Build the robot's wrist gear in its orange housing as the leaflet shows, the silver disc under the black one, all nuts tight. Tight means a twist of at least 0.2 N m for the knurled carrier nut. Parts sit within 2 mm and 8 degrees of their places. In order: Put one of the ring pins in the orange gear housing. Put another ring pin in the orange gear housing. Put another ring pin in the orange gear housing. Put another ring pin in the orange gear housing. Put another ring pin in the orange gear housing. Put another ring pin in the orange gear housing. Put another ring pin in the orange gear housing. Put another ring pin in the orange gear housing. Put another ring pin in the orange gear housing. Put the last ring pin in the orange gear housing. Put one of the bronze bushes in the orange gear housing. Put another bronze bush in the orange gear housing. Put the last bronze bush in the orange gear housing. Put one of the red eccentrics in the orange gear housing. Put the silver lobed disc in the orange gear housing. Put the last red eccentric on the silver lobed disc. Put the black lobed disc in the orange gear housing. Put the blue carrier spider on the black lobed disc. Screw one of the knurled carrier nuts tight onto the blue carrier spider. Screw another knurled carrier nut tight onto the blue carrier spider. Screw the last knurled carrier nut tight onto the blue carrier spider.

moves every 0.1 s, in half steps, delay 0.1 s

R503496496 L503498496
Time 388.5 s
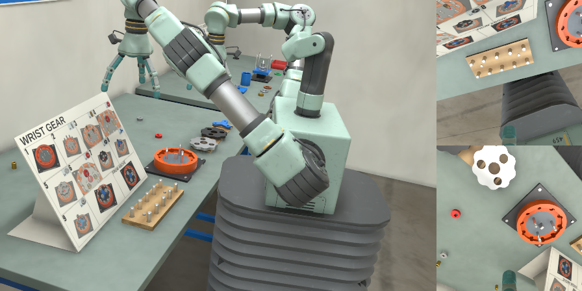C524 R505607629500600500490500400142t500418647i571541647m429541647e575546639 L451591549500600500510500600142t500582647i571459647m429459647e490553494

R503492496 L503492496
R501478497e496482500 L503478496e499486507
R502460499e494464501 L504460495e500466504
R502446499e494450501 L505448497e497452504
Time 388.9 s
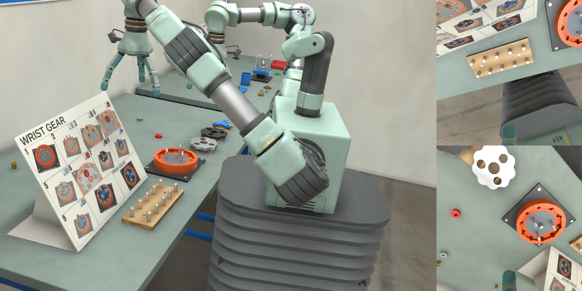C524 R505606629500600500490500400142t500418647i571541647m429541647e575545638 L451589549500600500510500600142t500582647i571459647m429459647e490553494

R504448498e495450503 L504450495e497452504
R503462496e495462503 L503464496e496466505
hold
hold
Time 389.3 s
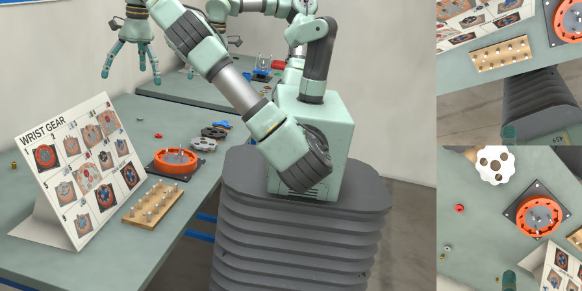C524 R505598629500600500490500400142t500418647i571541647m429541647e575537638 L451581549500600500510500600142t500582647i571459647m429459647e490544494

hold
hold
hold
L505496497
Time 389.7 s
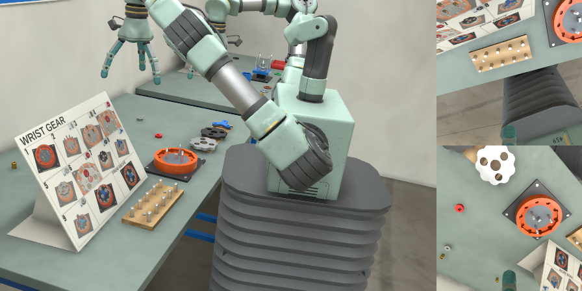C524 R505598629500600500490500400142t500418647i571541647m429541647e575536639 L451582549500600500510500600142t500582647i571459647m429459647e489543494

B500498500
B499490502
B498478504
B497466506
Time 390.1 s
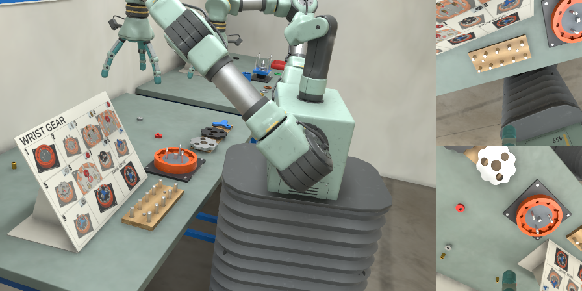C524 R504597630500600500491500400142t500418647i571541647m429541647e575536640 L451581550500600500509500600142t500582647i571459647m429459647e490543495

B496455508
B496448509
B496444510
B496445509
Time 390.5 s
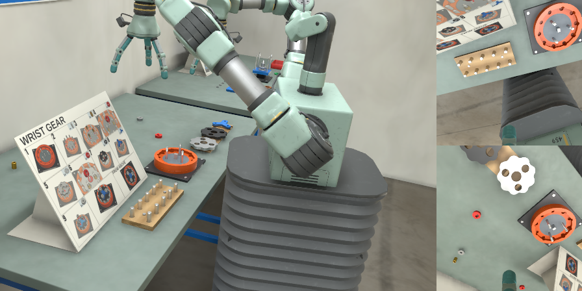C524 R506598648500600500493500400142t500418647i571541647m429541647e575536657 L454581567500600500507500600142t500582647i571459647m429459647e494543510

B496450509
B496458508
B497469506
B498482503
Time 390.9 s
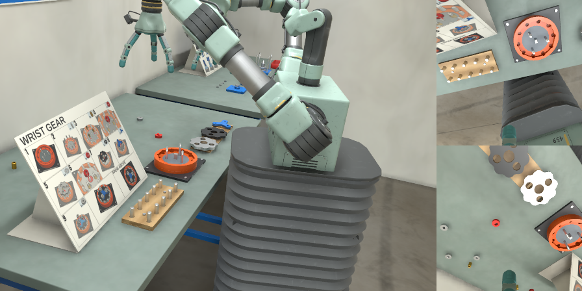C524 R506598666500600499495499400142t500418647i571541647m429541647e575536676 L456581584500600500505500600142t500582647i571459647m429459647e497543528

hold
hold
hold
R503498501
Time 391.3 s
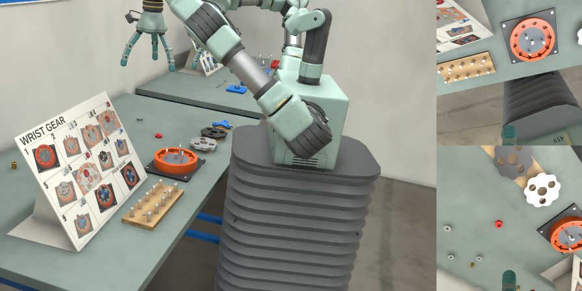C524 R506597667500600500495500400142t500418647i571541647m429541647e575535681 L456581585500600500504500600142t500582647i571459647m429459647e498543531

hold
hold
hold
hold
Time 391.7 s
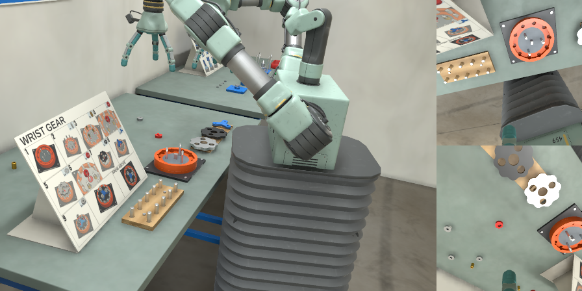C524 R506598669500600499495499400142t500418647i571541647m429541647e575536681 L457581586500600500505500600142t500582647i571459647m429459647e498543532

hold
hold
hold
hold
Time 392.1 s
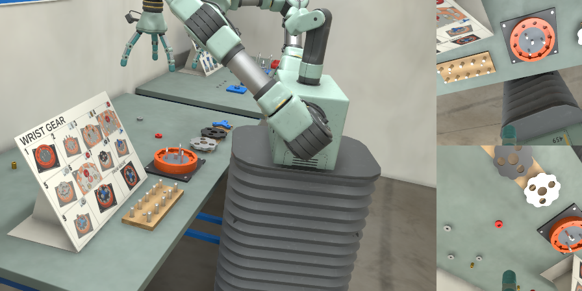C524 R506598668500600500495500400142t500418647i571541647m429541647e575536681 L456581585500600500505500600142t500582647i571459647m429459647e498543532

L508510489t500492500i493504500m507504500
L512522480t500488500i489506500m511506500
L513530470t500489500i490506500m510506500
L515532469t500492500i491505500m509505500
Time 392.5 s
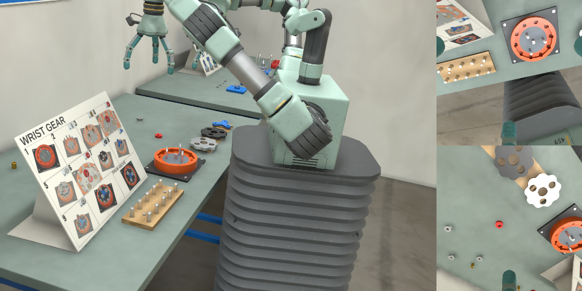C524 R506598668500600499495499400142t500418647i571541647m429541647e575536681 L457584584500600500505500600128t500572647i562464647m438464647e497543529

L514532472500498500500t500494500i490506500m510506500
L516534475t500495500i490506500m510506500
L516532475500498500500t500494500i491505500m509505500
L515532473t500493500i490506500m510506500
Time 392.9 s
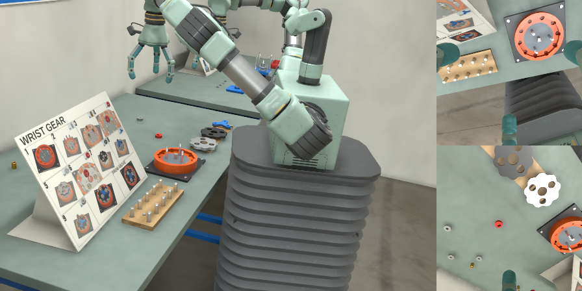C524 R506598668500600500495500400142t500418647i571541647m429541647e575536681 L459590579500600500504500600105t500564647i551471647m449471647e494545520

L514532472t500492500i490506500m510506500
L514534472t500492500i490506500m510506500
L514532472t500492500i490506500m510506500
L514532472500498500500t500491500i490506500m510506500
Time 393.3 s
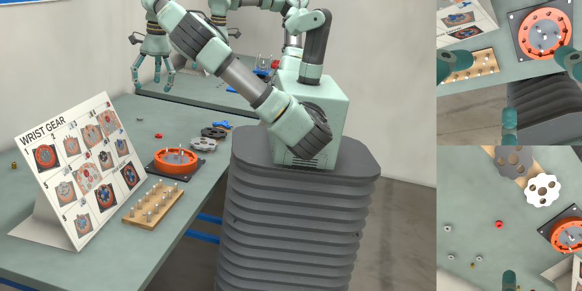C524 R506598668500600500495500400142t500418647i571541647m429541647e575536681 L461596575500600500503500600081t500554647i539477647m461477647e491547512

L514532472t500492500i489506500m511506500
L514532472t500489500i489506500m511506500
L515532473t500488500i489506500m511506500
L515532473t500488500i489507500m511507500
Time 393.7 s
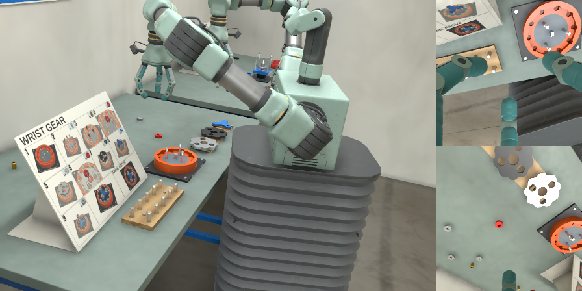C524 R506598668500600500495500400142t500418647i571541647m429541647e575536681 L463602571500600500503500600054t500542647i527484647m473484647e489550506

L513532474500498500500t500487499i495503499m505503499
L512532473t500487499i494503499m506503499
L512532473t500487500
L514532472t500498500i496502499m504502499
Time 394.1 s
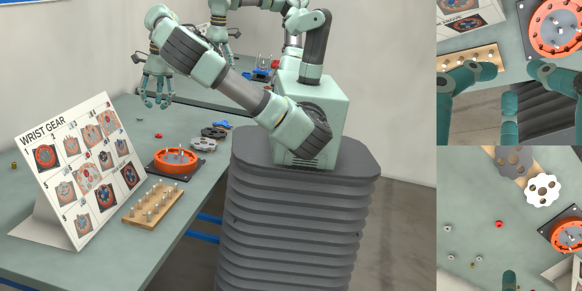C524 R506598668500600500495500400142t500418647i571541647m429541647e575536681 L465608566500600500502500600030t500526646i518489646m482489646e487553500

L515532473t500491496i485509493m515509493
L515534473t500497499i498501499m502501499
L515534473500498500500t500488496i490506494m510506494
L514532472t500502502i507496504m493496504
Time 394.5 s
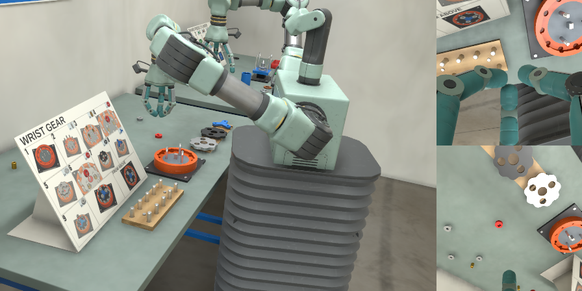C524 R506598668500600500495500400142t500418647i571541647m429541647e575536681 L467614562500600500502500600012t500518645i510494643m490494643e486557495

L514532472t500500501i500500501m500500501
L514532472t500504503i508496504m492496504
L513532474
L513532474
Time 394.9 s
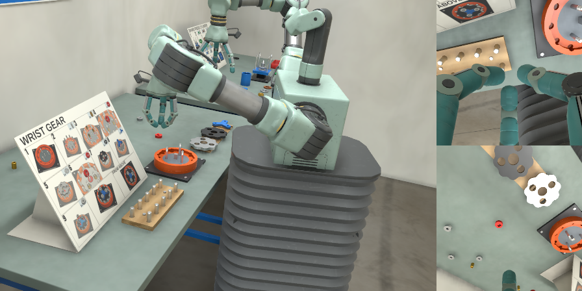C524 R506598668500600500495500400142t500418647i571541647m429541647e575536681 L469620558500600500501500600016t500518646i513492645m487492645e485560490

L513534474500498500500
L513534474
L512534475
L512536477
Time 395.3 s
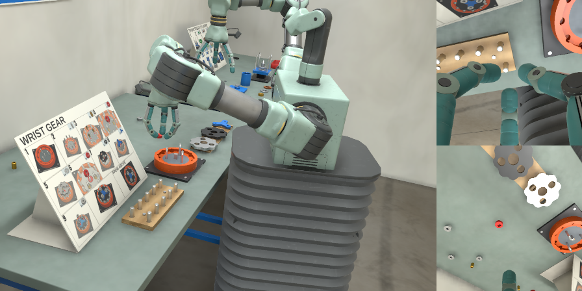C524 R506598668500600500495500400142t500418647i571541647m429541647e575536681 L471626554500600500500500600021t500519647i516491646m484491646e484564485

L511536478
L512538480
L510538481500498500500
L509538484
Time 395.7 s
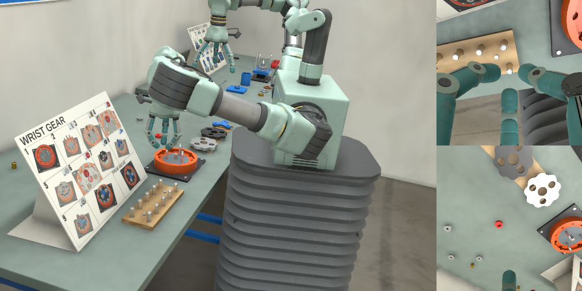C524 R506598668500600500495500400142t500418647i571541647m429541647e575536681 L473633550500600500500500600021t500519647i516491646m484491646e484568481

L507538484
L508540486
L505540488
L506542490
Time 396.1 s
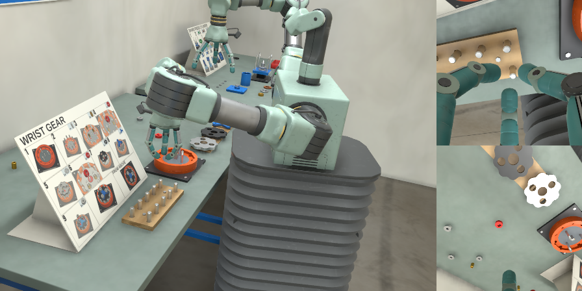C524 R506598668500600500495500400142t500418647i571541647m429541647e575536681 L474640548500600500499500600021t500519647i516491646m484491646e483573479

L505542493
L504540495
L503526496
hold
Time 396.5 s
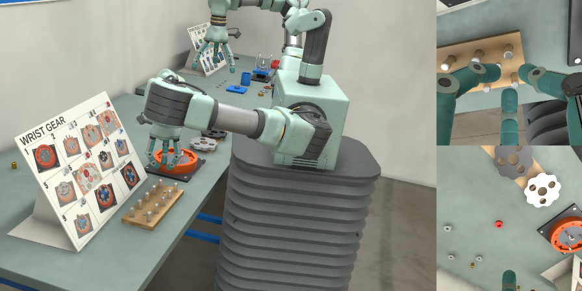C524 R506598668500600500495500400142t500418647i571541647m429541647e575536681 L474648547500600500499500600021t500519647i516491646m484491646e482577478

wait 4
L504496498
hold
hold
L502518499
L499540498
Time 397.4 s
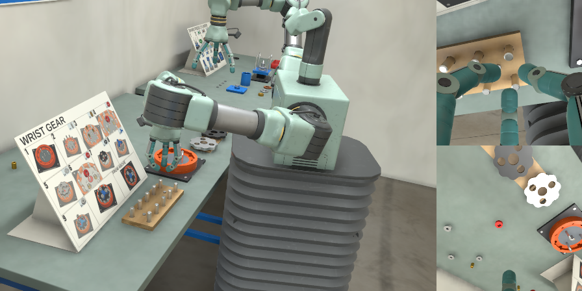C524 R506598668500600500495500400142t500418647i571541647m429541647e575536681 L474649547500600500499500600021t500519647i516491646m484491646e482578478

L497552499502500499500
L497546499
L500536500
L502530499
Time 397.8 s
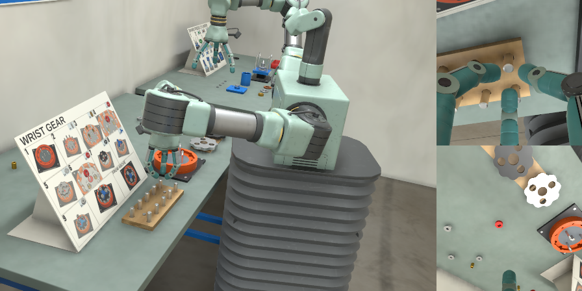C524 R506598668500600500495500400142t500418647i571541647m429541647e575536681 L474656547500600500499500600021t500519647i516491646m484491646e480583478

L504520498
hold
hold
hold
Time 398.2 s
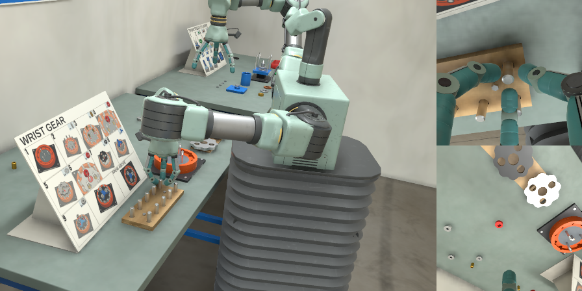C524 R506598668500600500495500400142t500418647i571541647m429541647e575536681 L474660547500600500499500600021t500519647i516491646m484491646e480586479

Lt500495500i497501501m503501501
Li496502501m504502501
Lt500494500i496502500m504502500
Lt500494500i494503500m506503500
Lt500497500i497502500m505503500
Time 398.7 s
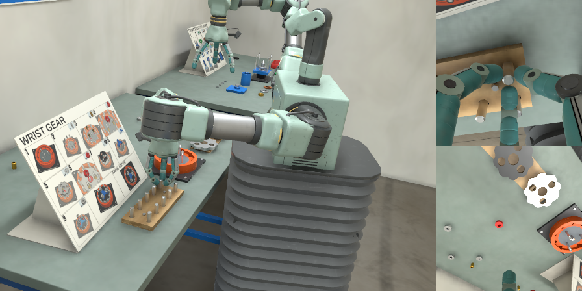C524 R506598668500600500495500400142t500418647i571541647m429541647e575536681 L474660547500600500499500600014t500514647i513492647m487492647e480586479

Lt500500499i499501499m505503499
Lt500496498i495503497m504503497
Lt500491496i489506494m509505494
Lt500489495i487507493m510505494
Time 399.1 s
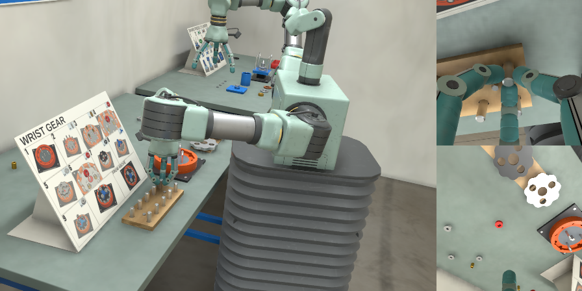C524 R506598668500600500495500400142t500418647i571541647m429541647e575536681 L474660547500600500499500600009t500512647i512493647m490495647e480586479

Li488508493
L502494499m510506494
L502474499
L502448499
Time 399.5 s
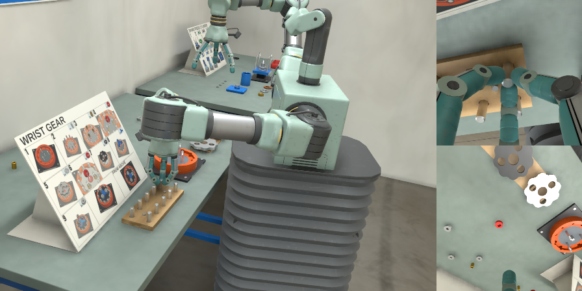C524 R506598668500600500495500400142t500418647i571541647m429541647e575536681 L474660547500600500499500600007t500511646i511493647m491494647e480586479

L502418504
L506404511
L508412527
L513432543
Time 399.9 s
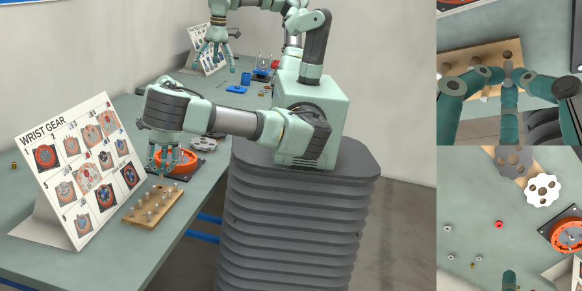C524 R506598668500600500495500400142t500418647i571541647m429541647e575536681 L474649548500600500499500600007t500511646i511493647m491495646e481579479

L514462567
L519486588
L522500606
L526502618
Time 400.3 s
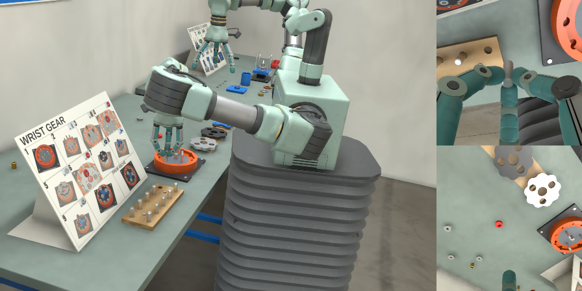C524 R506598668500600500495500400142t500418647i571541647m429541647e575536681 L476641558500600500499500600007t500511646i511493647m491495646e480574489

L528496624
L528490626
L528482624
L527480620e516500624
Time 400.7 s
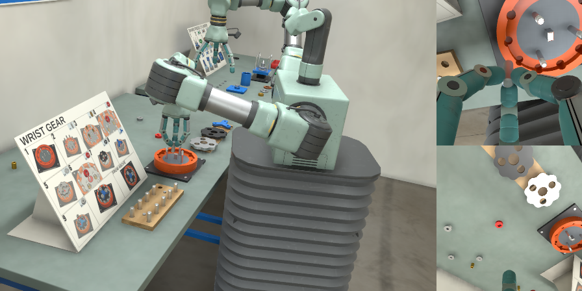C524 R506598668500600500495500400142t500418647i571541647m429541647e575536681 L480641580500600500499500600007t500511646i511493647m491495646e478574510

L524488606e519504608
L520502590e517516593
L516526566
L512546546
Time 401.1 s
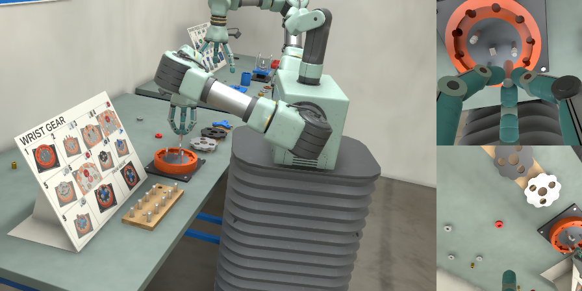C524 R506598668500600500495500400142t500418647i571541647m429541647e575536681 L484639599500600500499500600007t500511646i511493647m491495646e481574529

L507556526i489509493
L504554511
L503536501
hold
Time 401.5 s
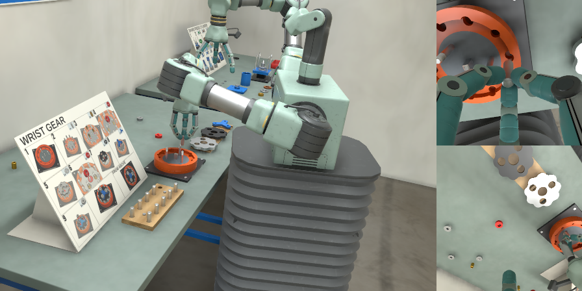C524 R506598668500600500495500400142t500418647i571541647m429541647e575536681 L485648606500600500499500600007t500511647i511493647m491495646e482580536

hold
hold
hold
L504500498
L505504497
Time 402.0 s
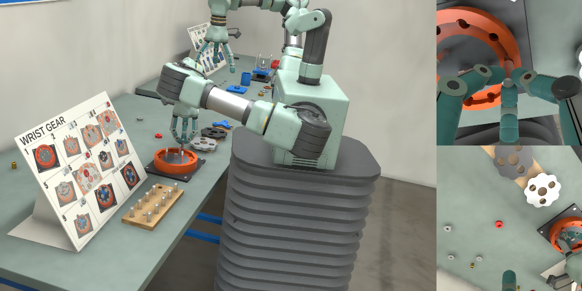C524 R506598668500600500495500400142t500418647i571541647m429541647e575536681 L485650606500600500499500600007t500511647i511493647m491495646e481582536

L505508497
L505508497
L504508498
L504510498
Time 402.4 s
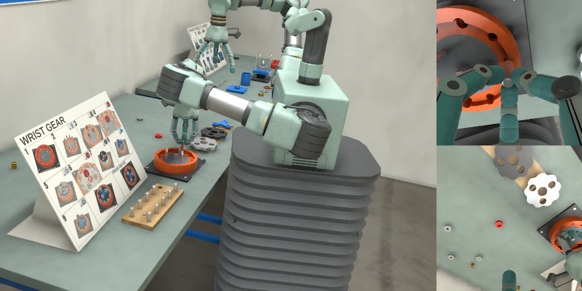C524 R506598668500600500495500400142t500418647i571541647m429541647e575536681 L486652606500600500499500600007t500511647i511493647m491495646e481583536

L501510497
L501510497
L501510497
L504510498
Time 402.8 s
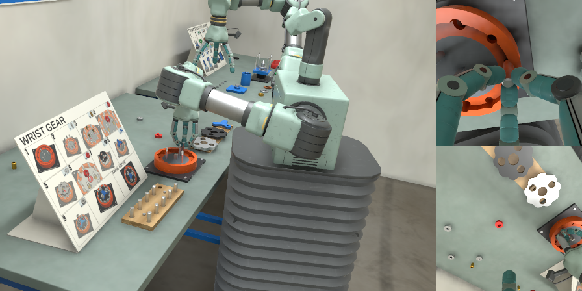C524 R506598668500600500495500400142t500418647i571541647m429541647e575536681 L486654606500600500499500600007t500511647i511493647m491495646e481584536

L504510498
L504508498
Lt501491496i488509493m509505495
hold
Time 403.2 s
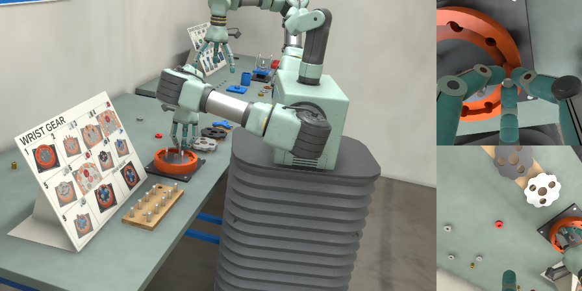C524 R506598668500600500495500400142t500418647i571541647m429541647e575536681 L486656606500600500499500600007t500511647i511493647m491495646e481586536

hold
L504498498t501493497i491507495m507504497
Lt500498499i497502499m502501499
Lt500501500i501500500m499500500
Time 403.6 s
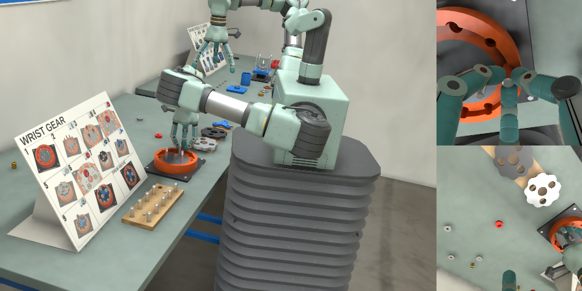C524 R506598668500600500495500400142t500418647i571541647m429541647e575536681 L486656606500600500499500600007t500511647i511493647m491495647e481586536

Lt500502500i502499500m498499500
Lt500503500i503499500m497498500
Lt500504500i503498500m496498500
L501498497t500505500i504498500m495497500
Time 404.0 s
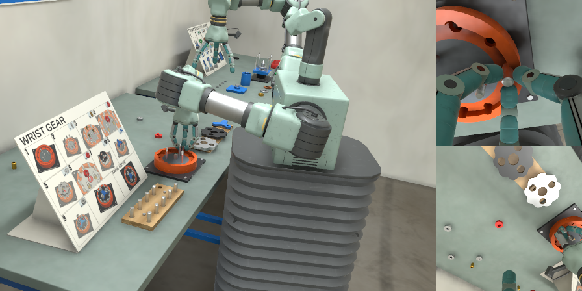C524 R506598668500600500495500400142t500418647i571541647m429541647e575536681 L486657606500600500499500600013t500514647i514492647m488493647e481586536

Li502499499
hold
hold
L502494499
L502472499
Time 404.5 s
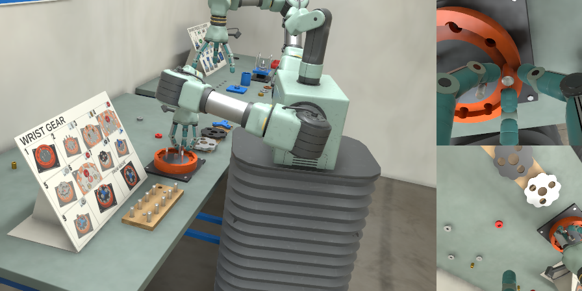C524 R506598668500600500495500400142t500418647i571541647m429541647e575536681 L486657606500600500499500600021t500518647i516491647m484491647e481586536

L503446496
L502424487
L502420471
L502434446498500501500
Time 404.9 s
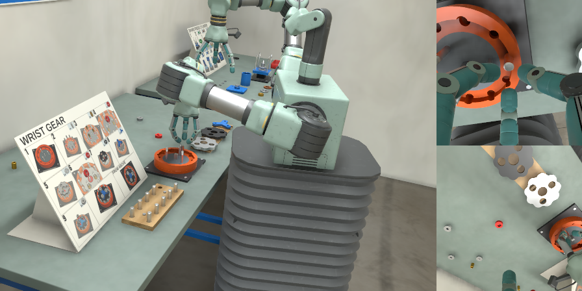C524 R506598668500600500495500400142t500418647i571541647m429541647e575536681 L486648605500600500499500600021t500518647i516491647m484491647e481581536

L500454422
L501476394
L499490375e480498381
L500498363
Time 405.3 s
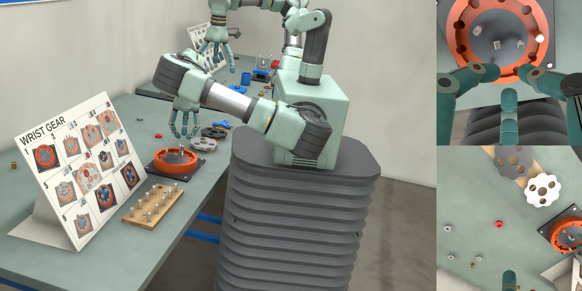C524 R506598668500600500495500400142t500418647i571541647m429541647e575536681 L486641592499600500499500600021t500518647i516491647m484491647e480574524

L500500359
L500500360
L501500362
L503502368
